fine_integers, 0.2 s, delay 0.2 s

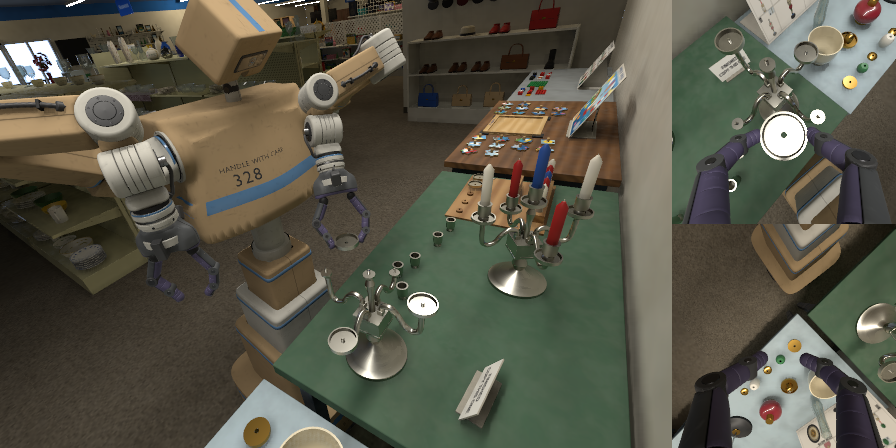R 288 -327 261, 0 0 -100, 62 78 0, 36, tips 0 -27 146, 0 26 146. L 390 -34 243, 41 -29 -87, -59 -81 -1, 47, tips 0 32 146, 0 -32 146. Base. Camera 803 -426 637, -63 57 -53, 72 69 -12
28808,-32687,26103,10378,29623,67,3625,0,-2686,14567,0,2599,14618,38958,-3389,24339,27554,-8946,7383,4690,0,3175,14601,0,-3174,14645,0,0,0

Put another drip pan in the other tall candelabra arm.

28805,-32657,26111,10373,29620,54,3624,0,-2684,14565,0,2652,14613,37889,-9045,23535,27033,-9867,7276,3222,0,2235,14409,0,-1798,14346,-1,5,0
